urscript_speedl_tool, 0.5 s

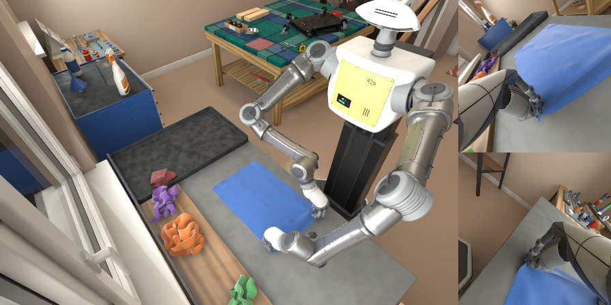R 314 1043 629, -1 100 1, 59 1 -81, 0, tips 17 41 135, 27 52 135, 6 55 136, -11 51 132. L 112 1043 479, 0 100 0, 59 0 -81, 0, tips 17 -41 135, 28 -52 135, 7 -54 136, -11 -51 131. Base. Camera 1061, -5 72 70, 100 7 0

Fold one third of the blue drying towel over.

speedl(in_tool([-0.003, -0.021, -0.065, -0.16, 0.00, 0.00]), a=5) # right
rq_move(255) # right
set_thumb([0.000, 0.000, 0.000]) # right
set_index([0.000, 0.000, 0.000]) # right
set_middle([0.000, 0.000, 0.000]) # right
set_ring([0.000, 0.000, 0.000]) # right
speedl(in_tool([0.001, -0.020, -0.067, -0.15, -0.10, -0.04]), a=5) # left
rq_move(255) # left
set_thumb([0.000, 0.000, 0.000]) # left
set_index([0.000, 0.000, 0.000]) # left
set_middle([-0.001, 0.002, 0.000]) # left
set_ring([0.000, 0.000, 0.000]) # left
set_base([0.000, 0.000, 0.000])
